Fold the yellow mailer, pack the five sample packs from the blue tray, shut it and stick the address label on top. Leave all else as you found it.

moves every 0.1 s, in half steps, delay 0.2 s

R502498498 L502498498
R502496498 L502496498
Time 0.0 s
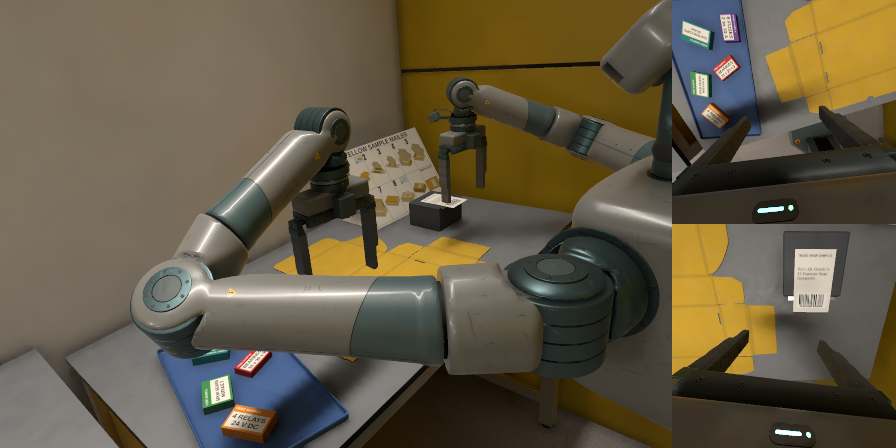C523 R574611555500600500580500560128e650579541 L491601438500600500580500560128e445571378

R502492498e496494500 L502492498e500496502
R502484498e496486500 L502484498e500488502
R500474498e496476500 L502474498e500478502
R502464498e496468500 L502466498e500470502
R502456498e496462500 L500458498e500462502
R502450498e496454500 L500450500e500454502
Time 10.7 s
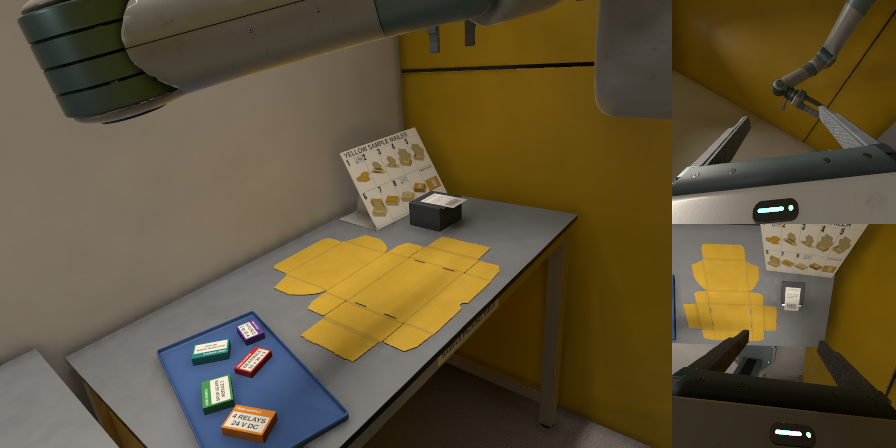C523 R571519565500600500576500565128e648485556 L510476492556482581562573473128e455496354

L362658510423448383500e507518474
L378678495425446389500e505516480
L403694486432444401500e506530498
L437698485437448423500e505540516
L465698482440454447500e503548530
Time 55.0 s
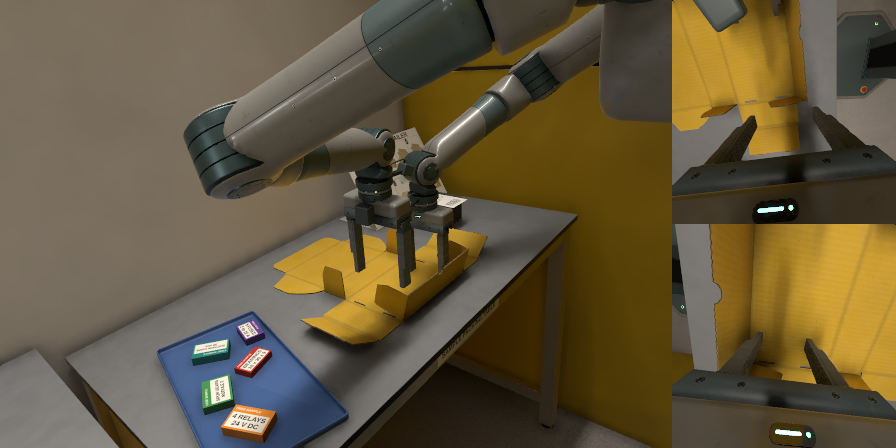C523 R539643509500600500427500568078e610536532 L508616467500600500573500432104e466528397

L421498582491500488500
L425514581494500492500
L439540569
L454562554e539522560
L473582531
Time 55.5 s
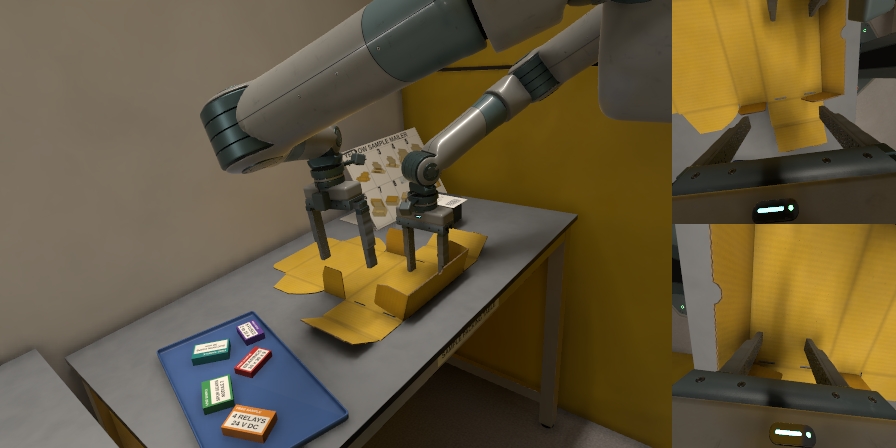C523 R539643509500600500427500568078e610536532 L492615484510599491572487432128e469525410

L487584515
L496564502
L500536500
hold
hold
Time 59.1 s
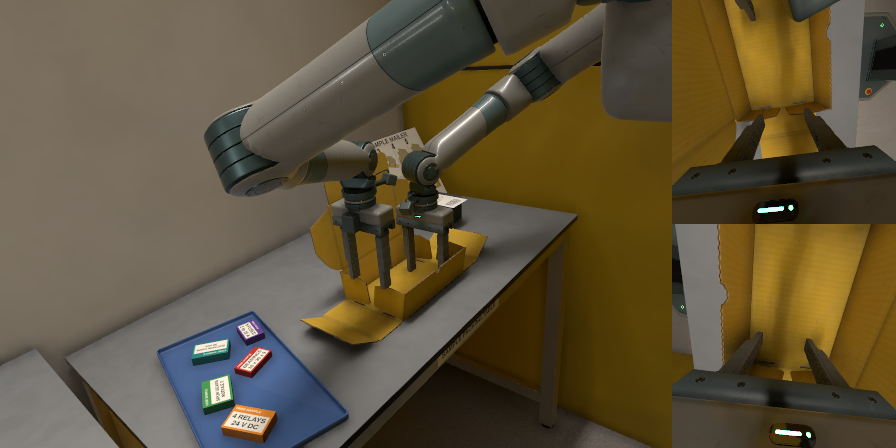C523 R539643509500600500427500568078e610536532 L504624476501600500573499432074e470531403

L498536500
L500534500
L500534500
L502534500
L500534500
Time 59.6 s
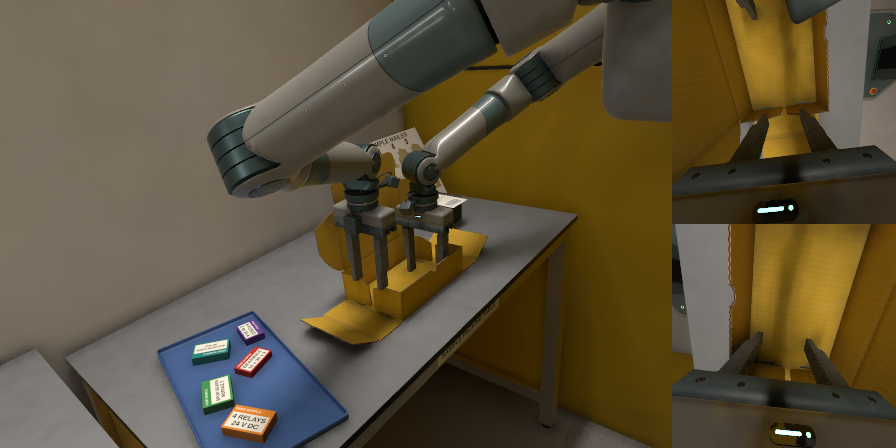C523 R539643509500600500427500568078e610536532 L504626476499600501573501432058e470532403

hold
hold
hold
L500534498
L504536502
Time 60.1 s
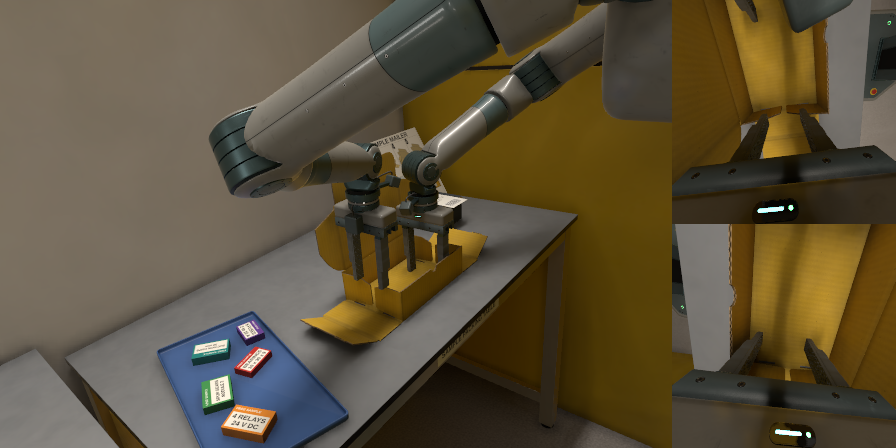C523 R539643509500600500427500568078e610536532 L504626477499600501573501432058e470532404

L508536504
L510536506496500498508
L510536504
L508540500496500498506
L508540500
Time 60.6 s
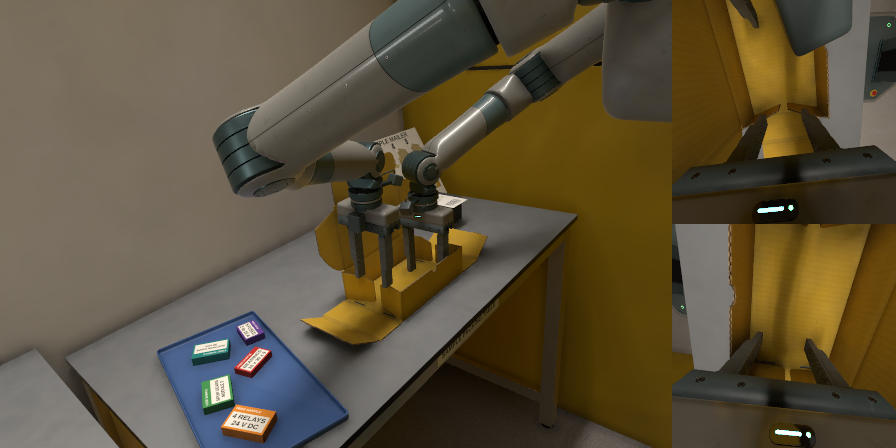C523 R539643509500600500427500568078e610536532 L506626479499600501573501432064e471532405

R506532498 L506540498496500498509
R506520498 L504538494
R504508498
R504494498
R502476498
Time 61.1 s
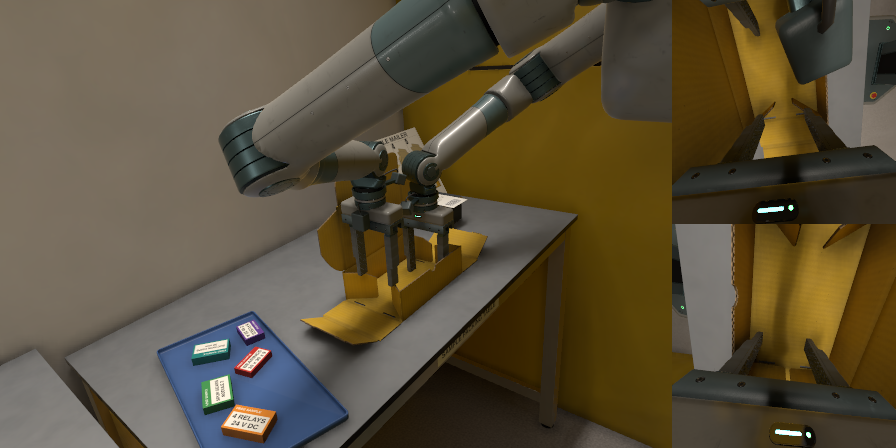C523 R539643509500600500427500568078e610536532 L508626481500600502573501431075e472533407

R502440498
R500404500
R504384504e512430542
R508382508498500500503
R527400525494500504500
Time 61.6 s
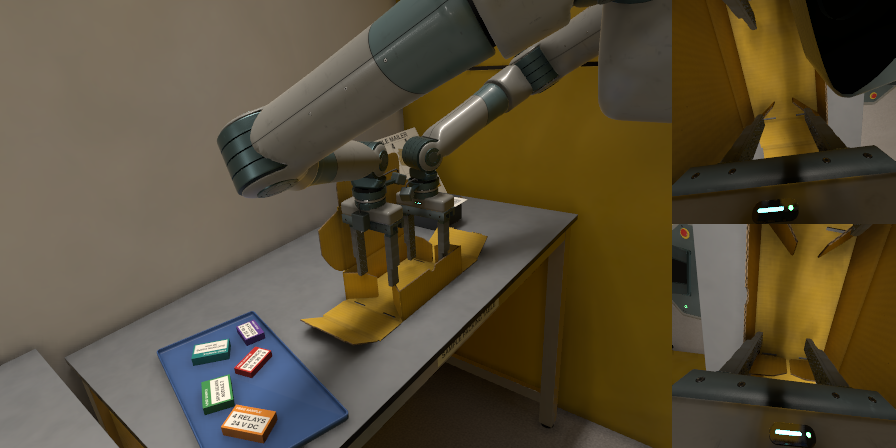C523 R540632509499600501427499568078e612532536 L508626481500600502573501431075e472533407

R548424544488500509495
R569458563483500515500
R579484575479500517495
R584502578479500519500
R582510581479500519500
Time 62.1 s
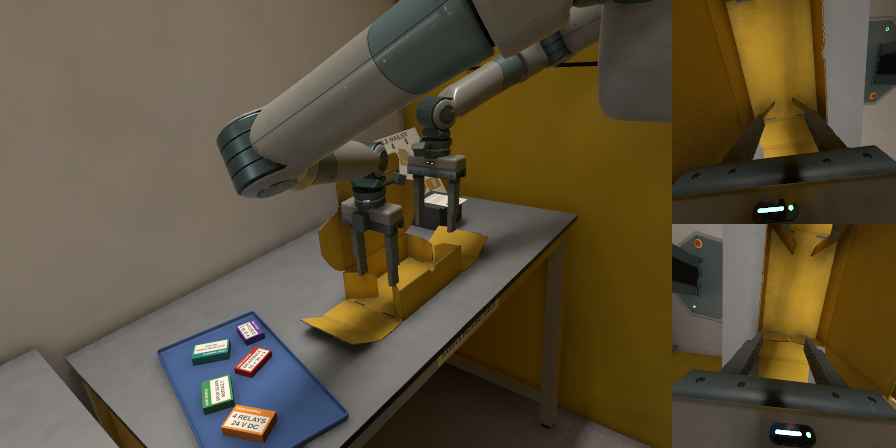C523 R549614517493600494427499568074e625520546 L508626481500600502573501431075e472533407

R580520579477500521500e632498508
R576528581475500521500
R572536579475500523500
R568542579475500525504
R568548579475502525500
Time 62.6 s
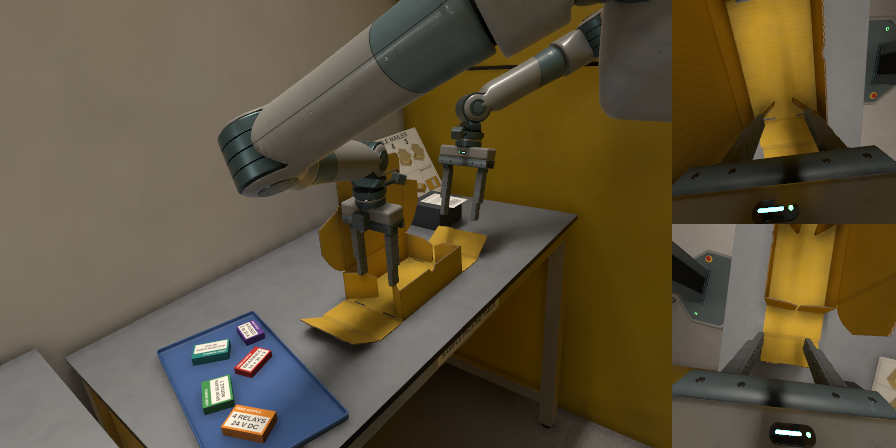C523 R566618534479595477427500568074e655519550 L508626481500600502573501431075e472533407

R563546573477502525500
R544532552483500519500
R521516527492500510500
hold
R496500500500500500503
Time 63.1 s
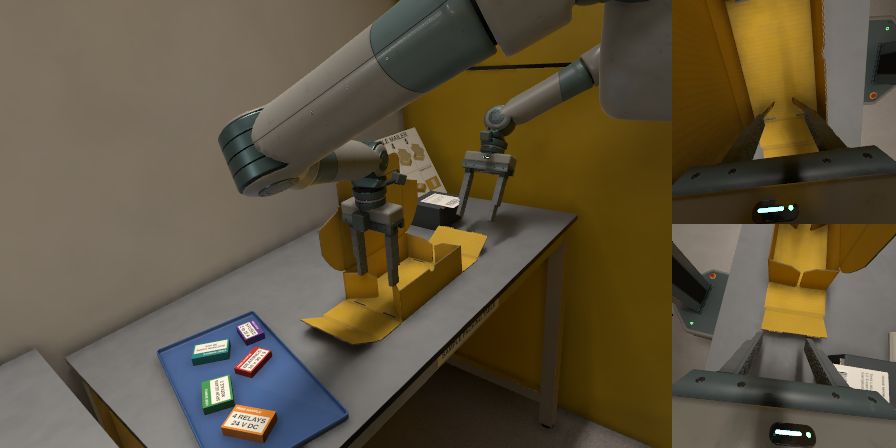C523 R579626548464585462427500569078e671526545 L508626481500600502573501431075e472533407

hold
R498500498500500500494
hold
hold
hold
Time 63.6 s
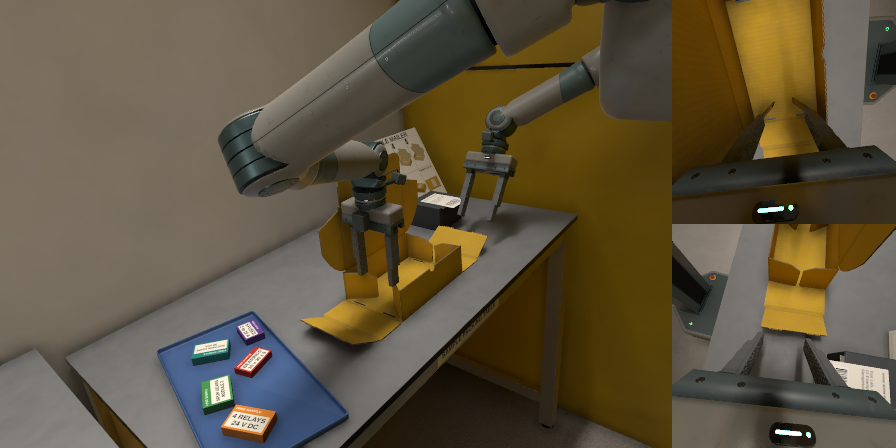C523 R580627549463584461427499569075e671527545 L508626481500600502573501431075e472533407

hold
hold
R496500496
R494500496500500498500
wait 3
R498524498498500502500 L495538484494498500508
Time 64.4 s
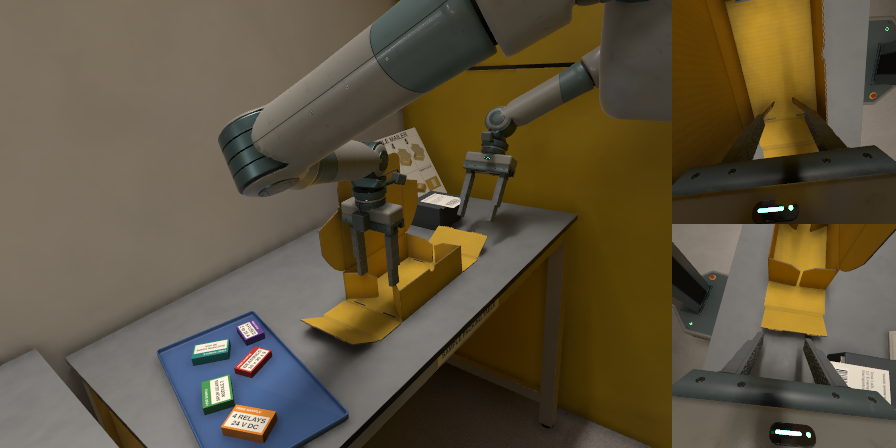C523 R579627549463585462427500569075e671527545 L508626481500600502573501431075e472533407

R496550498496500504500 L495540484
R496574498494500504500e467550481
R492574496494500504500e461550480
R481554485 L493542482496500500500
R469526471
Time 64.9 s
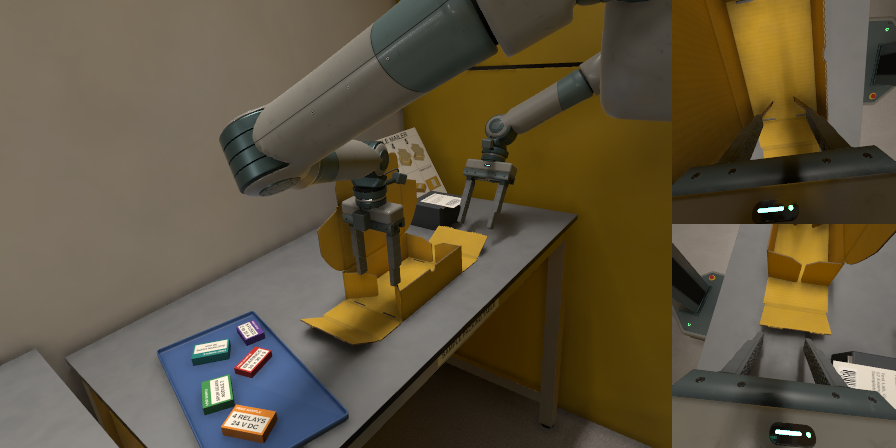C523 R579633549462583460427500569075e668532543 L509626481500600502573501432081e473533407

R458502460
R452490454502500500512 L493540480
R452484458504500498500
R450480460506500496517
R455476468508500492500e471478515
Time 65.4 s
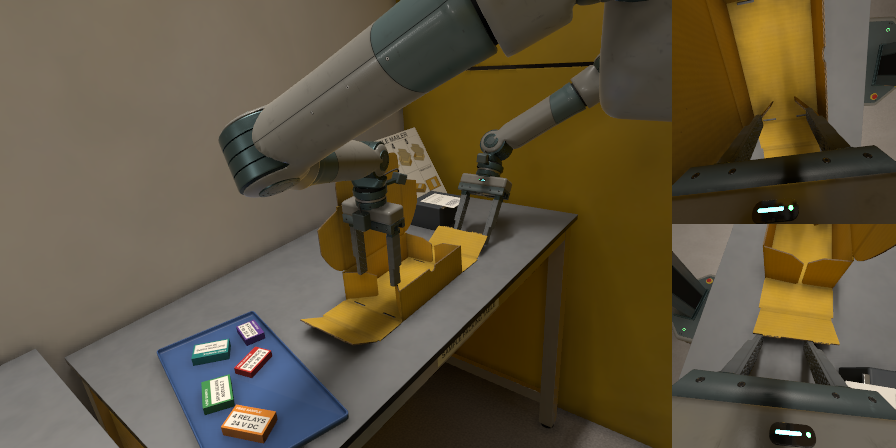C523 R573639543461582459427500569075e663536541 L509626481500600502573502431081e472533407

R459474470508500492500e469472517
R465474474508500492500
R467472469508502490500
R471468469509506484500
R468464465509512478500
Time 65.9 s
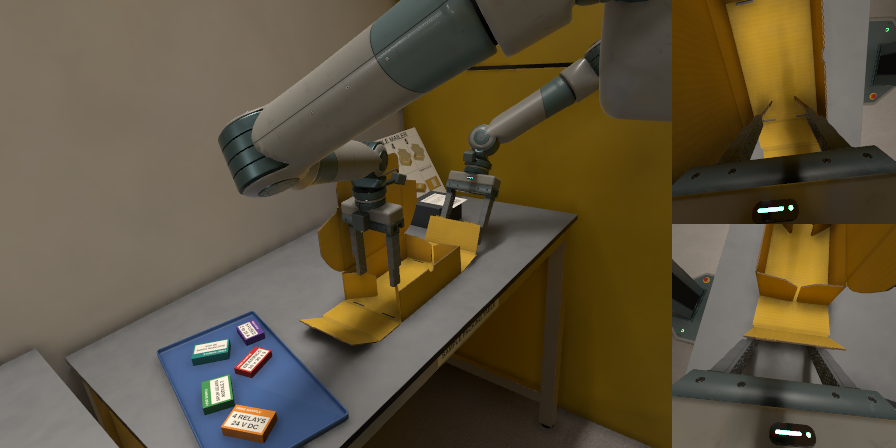C523 R564635536464586463427499568092e658532544 L508626481500600502573501431081e472533407

R466460463513514475500
R464458462517514475500
R466456463521512477500
R468458465521514475500
R470462465521522475500
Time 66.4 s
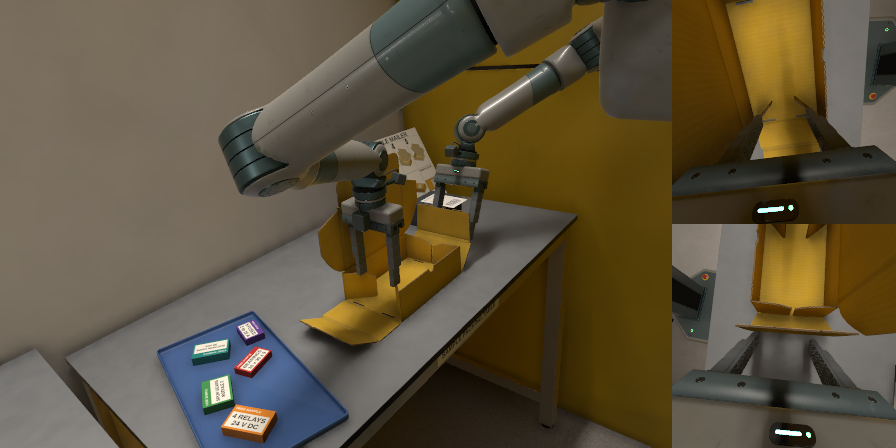C523 R558628530475593473432503573092e649524548 L508626481500600502573501431081e472533407

R472466465517530475500
R474474465513536475500e426484493
R479482467511540477500e430488491
R483494467507542480500
R485506467503544482500
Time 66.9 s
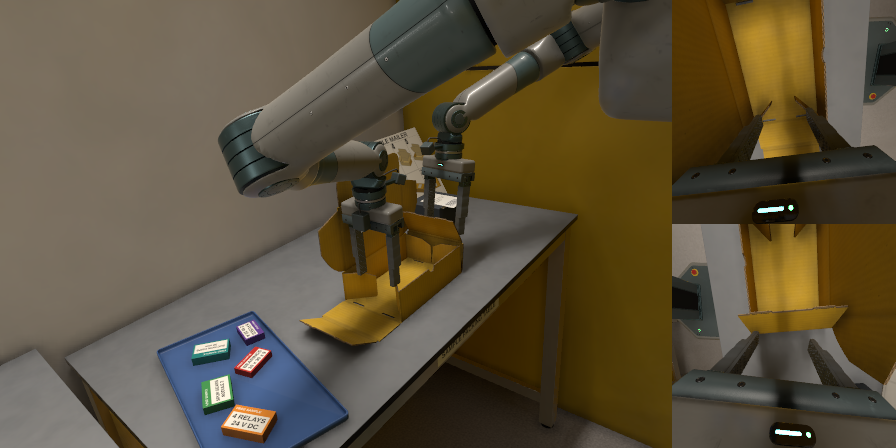C523 R553620523489599489446504584092e635518548 L508626481501600502573501431081e472533407

R482520465499544484500
R478528465499542486500
R479530477504528490500
R479526489512514497500
R484524501522504501500
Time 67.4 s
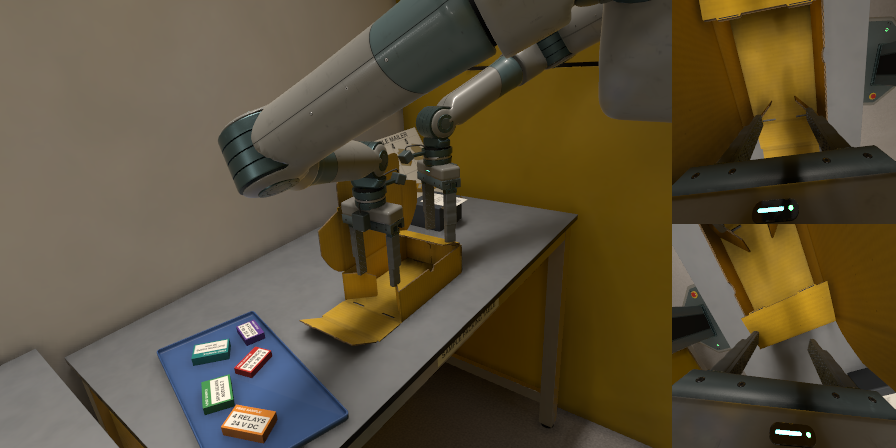C523 R549621516499600493475506597092e623521545 L508626481500600502573501431081e472533407

R488522505530502505500
R490516506534502507500
R490510508536500508500
R492506510536498508500
R492504510534498507504
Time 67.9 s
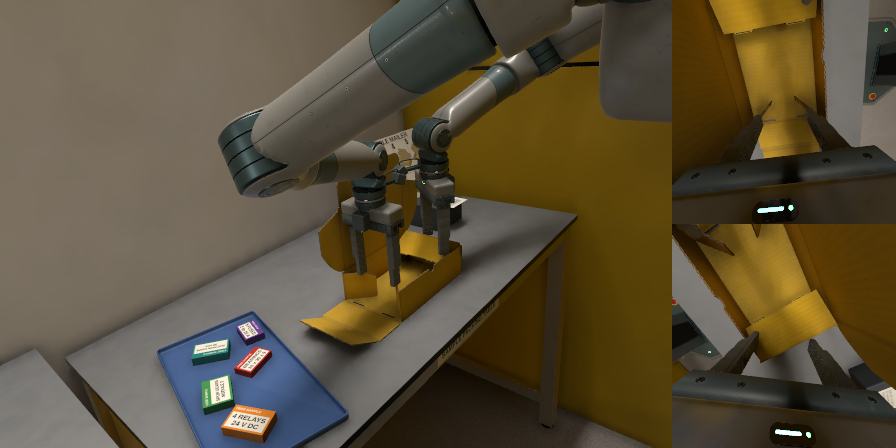C523 R546626515499600508482492598092e617524542 L509626481501600502573501431081e472533407

R492500510532496505500
R490498510528496503500e469502485
R489496513526494501500
R487496515526492501500
R483498513524484499500
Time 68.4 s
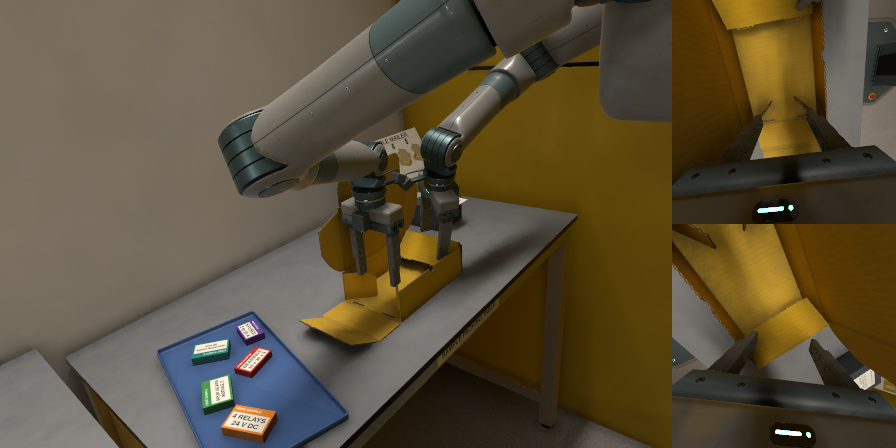C523 R545626517495595531481469593096e611525539 L509626481501600502573500431081e473533407

R480504511520476497503
R478508511518470495500
R479510513518466495497 L495540482494500502505
R485514513518468495500 L493538482
R491514514516472495500
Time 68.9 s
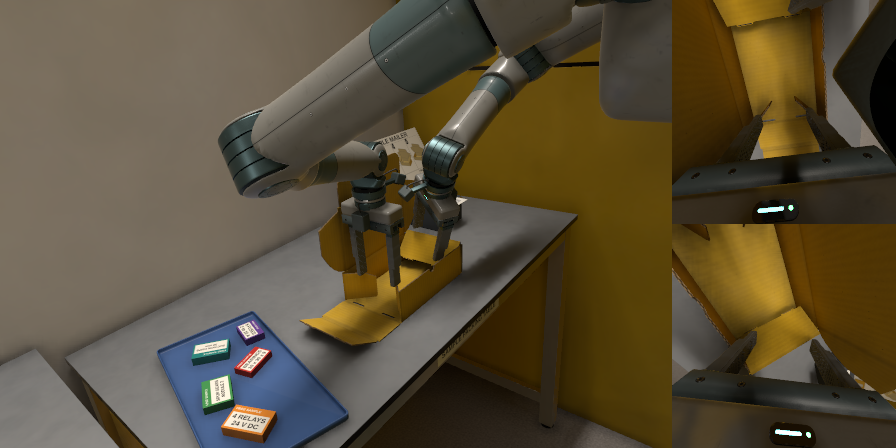C523 R541625518491590543470456585100e605525536 L509626481501600502573500431081e473533407

R499512512512476495500 L493538480
R504510510510480496500
R508508510508482494500
R511508512508484494500e496490502
R511508514506488494500e496490502
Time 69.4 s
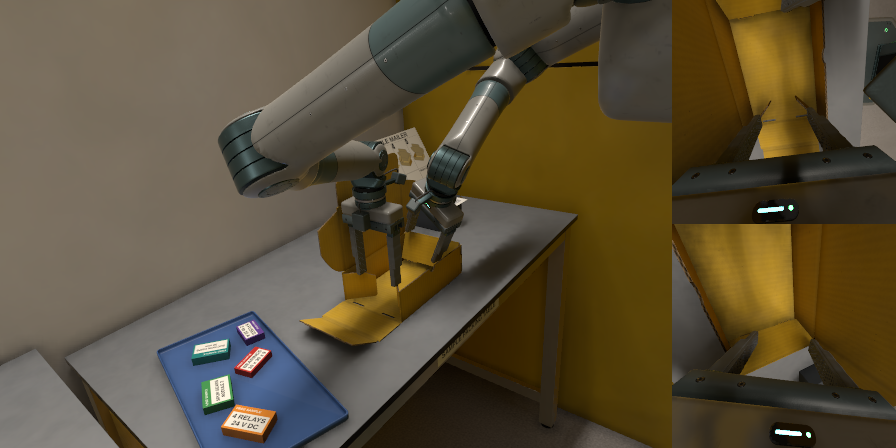C523 R539627520484586549453450573095e603525535 L509626481501600502573501431084e473533407

R509506514e498494502
hold
hold
hold
hold
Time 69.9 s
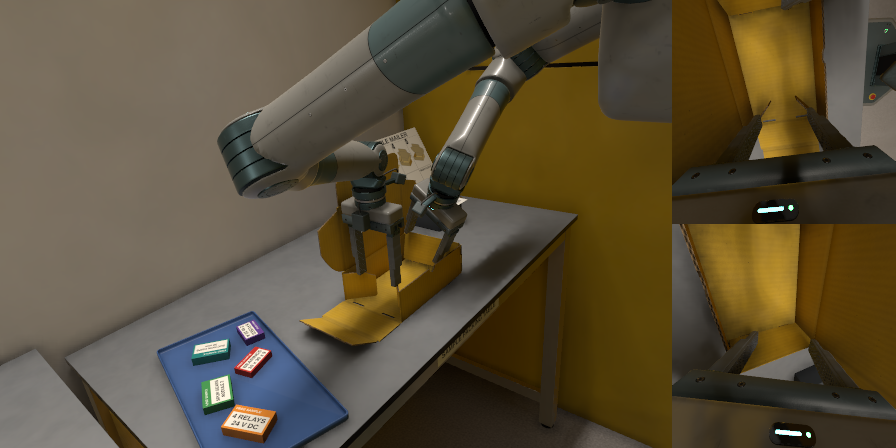C523 R539628520482585549447449568095e602523535 L509626481501600502573501431084e473533407

hold
hold
hold
hold
hold
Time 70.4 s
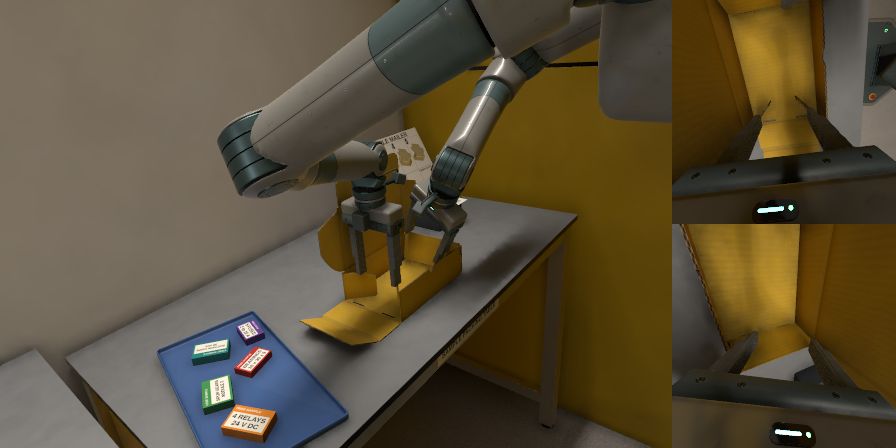C523 R539628520482585549447449568095e603523535 L509626481501600502573501431085e473533407

hold
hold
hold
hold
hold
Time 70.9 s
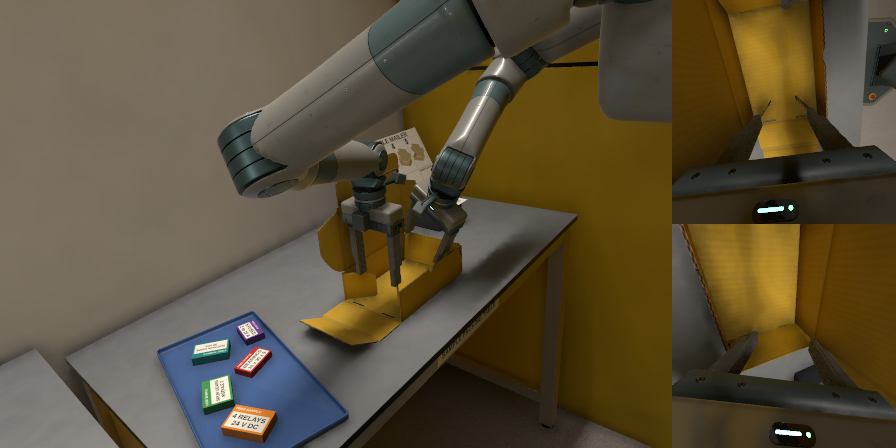C523 R539628520482585549447449568095e603523535 L509626481501600502573501431085e473533407

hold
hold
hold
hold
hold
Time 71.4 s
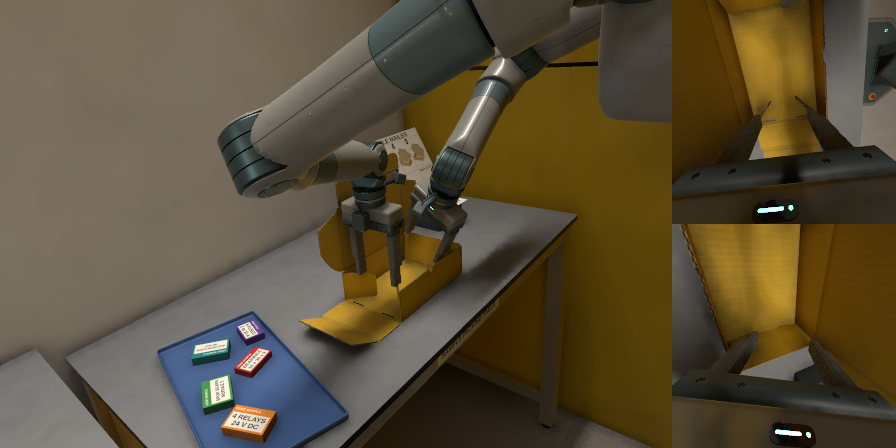C523 R539628520482585550447449568095e603523535 L509626481501600502573501431085e473533407

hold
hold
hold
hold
R504504510502494496500
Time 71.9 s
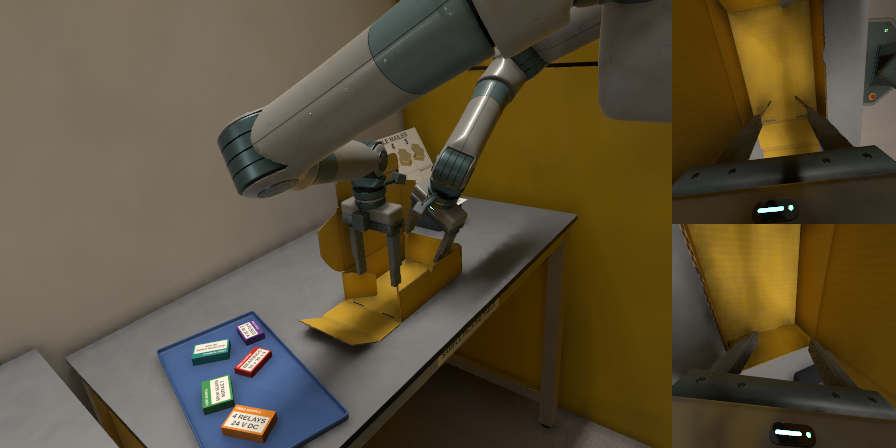C523 R540628521482585550447449568095e603523535 L509626481501600502573501431085e473533407

R505504512502492496500
R507504514502492496500
R509504514
R513504515
R513506515
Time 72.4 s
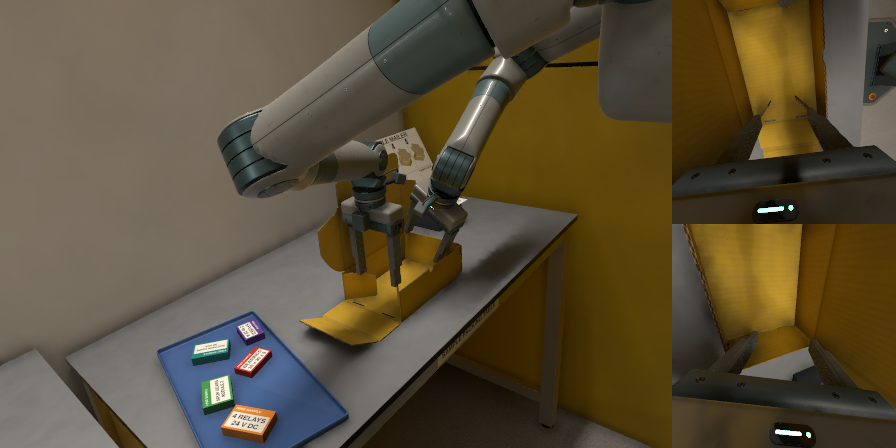C523 R539628521481585549445450567095e603523536 L509626481501600502573501431085e473533407

R513514515504498496500
R513524513504496496500
R513534513
R511540514
R511550514502500494500
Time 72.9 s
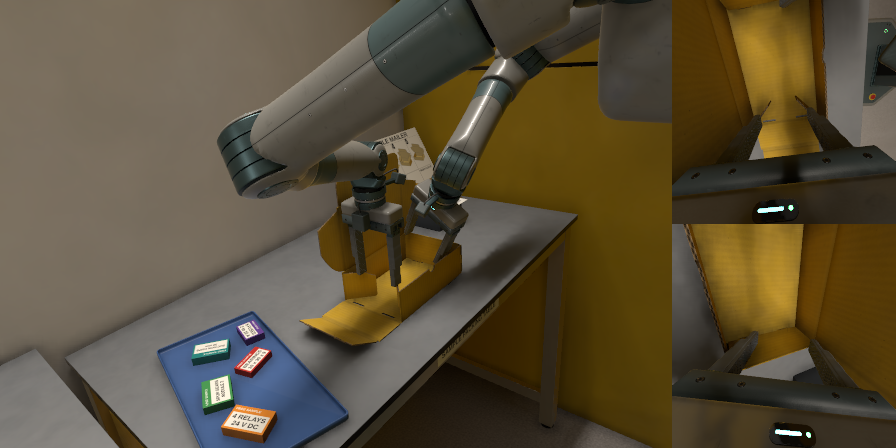C523 R539630521480585548445450567095e604523536 L509626481501600502573501431085e473533407

R511556512
R511554512494504490500
R510552510489506488500 L493538480494500502500
R510550506
R508550504485506487500
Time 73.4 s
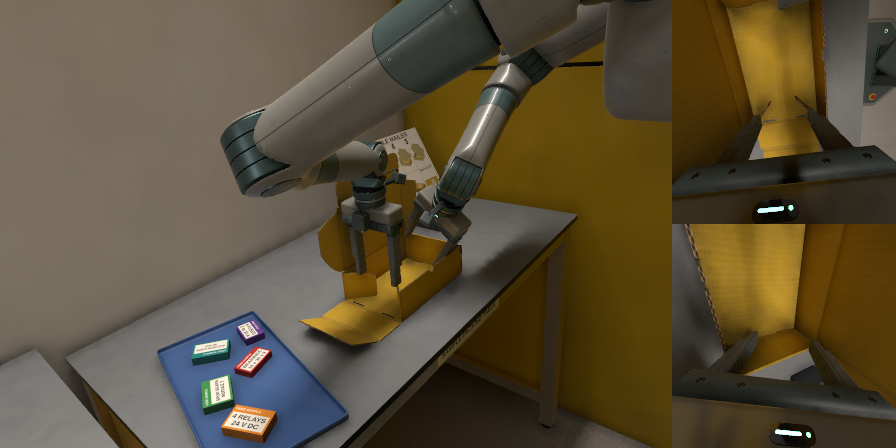C523 R539631522476581554446443562096e604527534 L509626481501600502573501432085e473533408

hold
hold
hold
R508552504
R508554504
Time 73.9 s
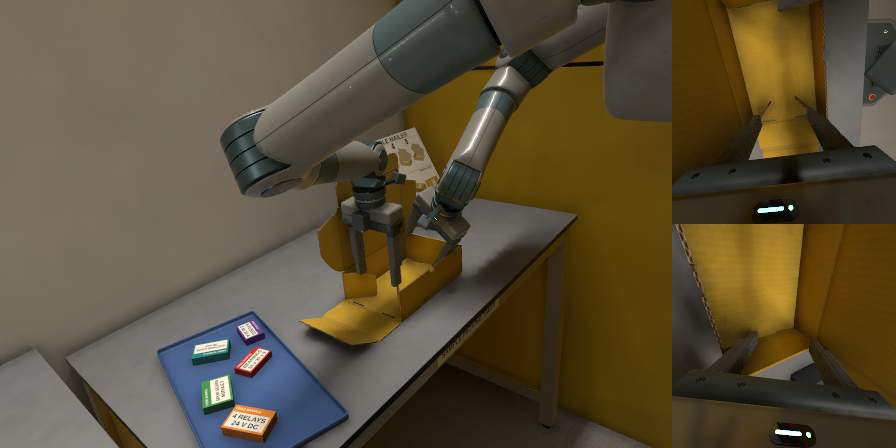C523 R539631522478580556448442562096e602528532 L509626481501600502573501432085e473533408

hold
hold
L493540482
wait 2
R508538502
R508520502e505482512
R506502500479502487500
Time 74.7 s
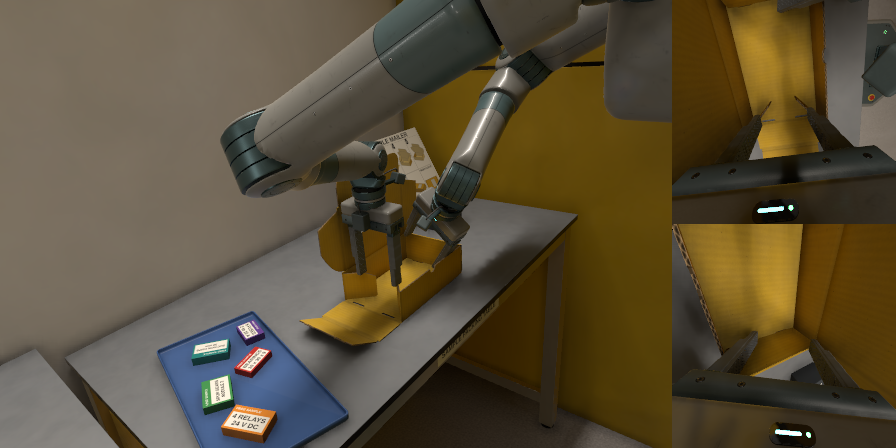C523 R539631522478579557448441562096e602529532 L509626481501600502573500432085e473533408

R504488498481504489500
R502486496
R500488496492504494500
hold
R500498496
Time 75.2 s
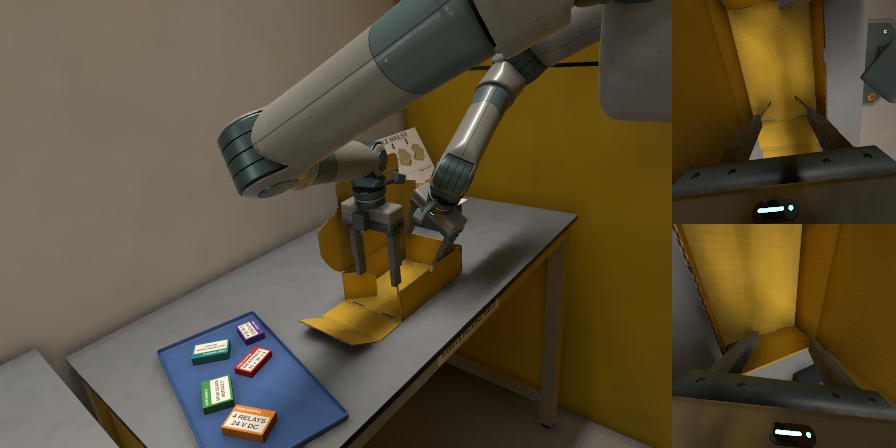C523 R539630521482584552447447567095e602525534 L509626481501600502573501432084e472533407

hold
hold
hold
hold
R500502500
hold
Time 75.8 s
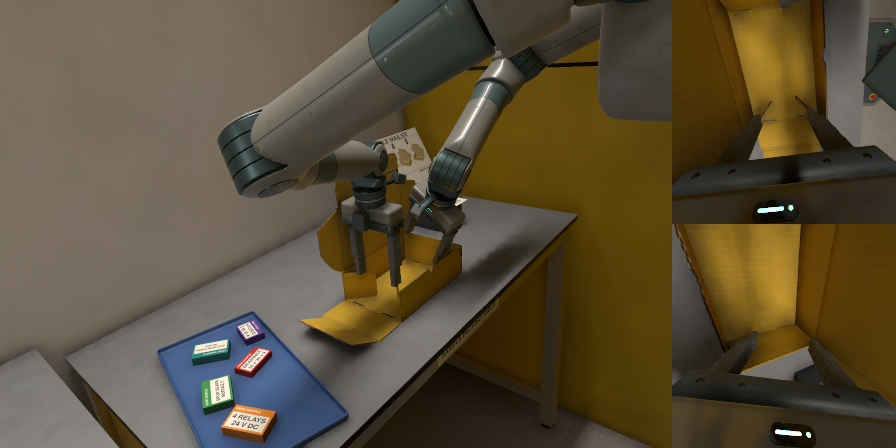C523 R539629521484585550447449568095e602524534 L509626481501600502573501432085e472533407

hold
hold
R500500502500494500500 L493538480
R502500502502490500500 L493538478
R504500504502490500500 L493536478
R506500506
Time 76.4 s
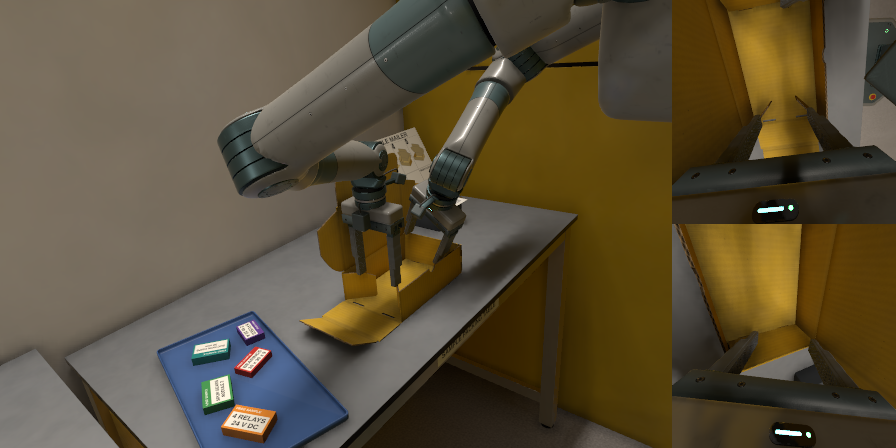C523 R539629521483585550446450568095e602524534 L509626481501600502573501432085e472533407

R506500508 L493536476
R504500508 L493534476
R506500510
R508500510
hold
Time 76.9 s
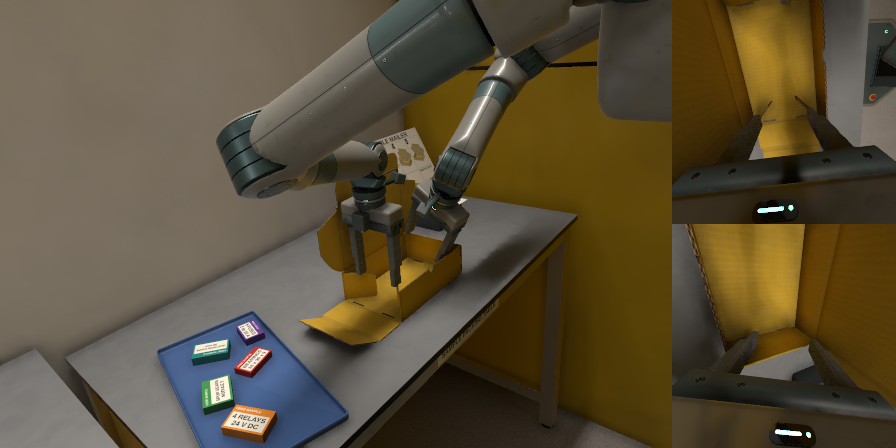C523 R540629522480585549444449566095e604523536 L509626481501600503573501432085e472533407

hold
L500500498500500500500
hold
hold
R504500504
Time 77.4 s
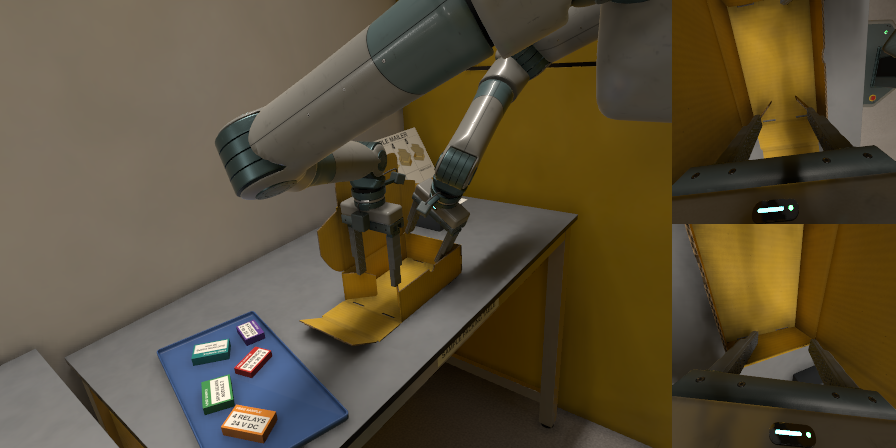C523 R540629522480585548445449566095e605523536 L509626481502600503573501432086e472533406

hold
L504498498500500500500
L504498500
hold
hold
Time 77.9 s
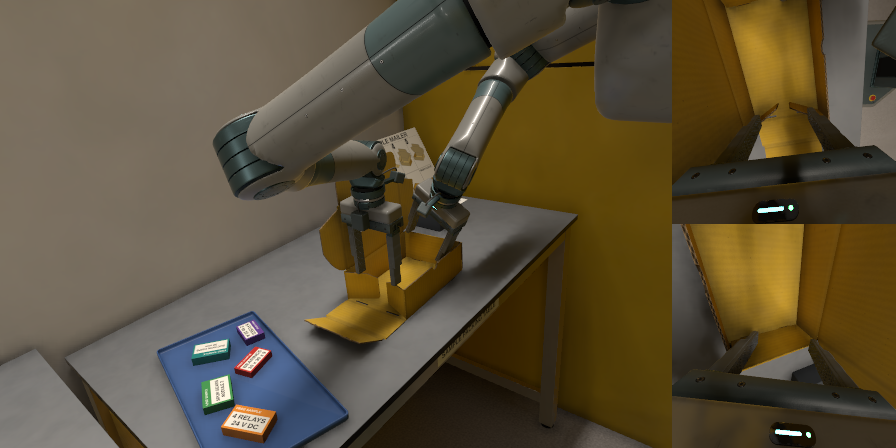C523 R541629523481585550444449565095e605523536 L509625481502600503573501432086e472533406

hold
L502498500
hold
hold
hold
L502502496500500500505
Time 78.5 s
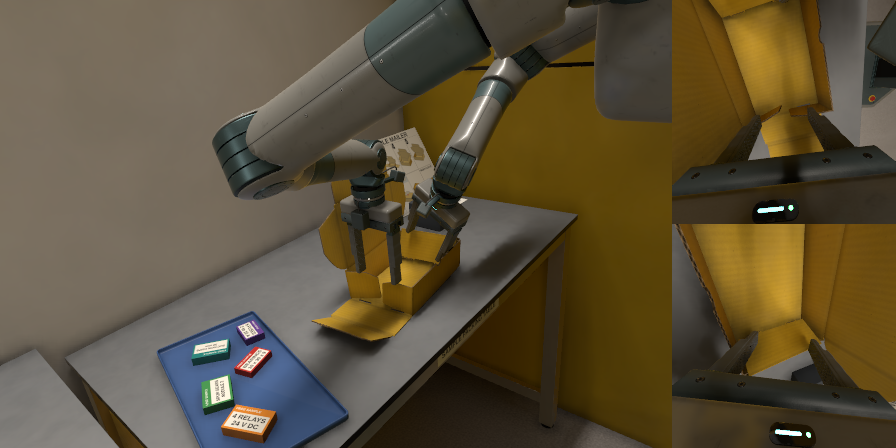C523 R541629523481585550444449565095e605523536 L509625481502600503573501432086e472533406

R502504498 L497522486496500502500
R502510498498500498500 L493542476492500504500
R502516500 L495544476
R502522500498498498500 L497544478
R502530502500496500500
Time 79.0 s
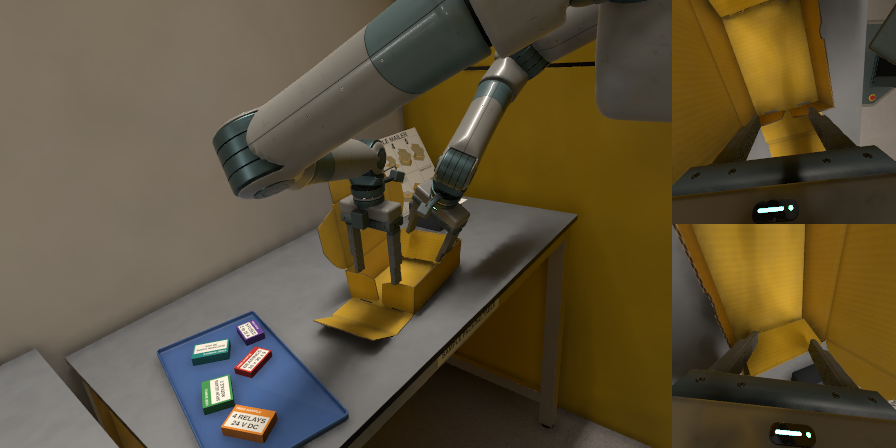C523 R541629523481585550444449565094e605523536 L508625481501600502573501432090e472533406

R504536502
R506538502502496500500
R508536500502496502500
R510532500504496502500
R510532500
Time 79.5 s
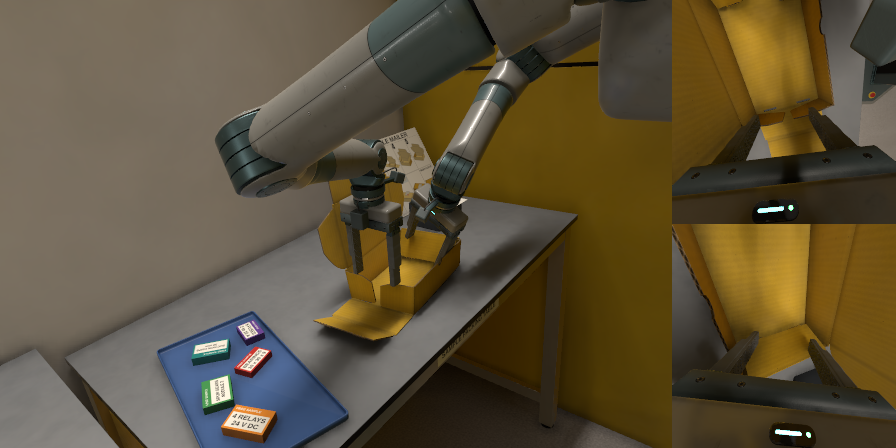C523 R540633523482586548442451566092e605525535 L507625480500600501573501432091e472533407

hold
hold
hold
hold
L501544486498500500492
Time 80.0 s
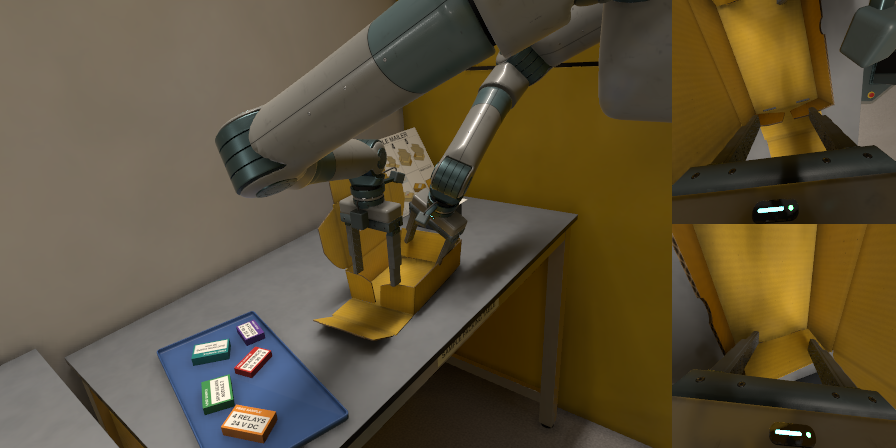C523 R540635523482586547440452565092e604526534 L508625480500600501573500432091e472533407

hold
hold
hold
R508514502506496506500
R502506506506492506500
R498500506506490506500
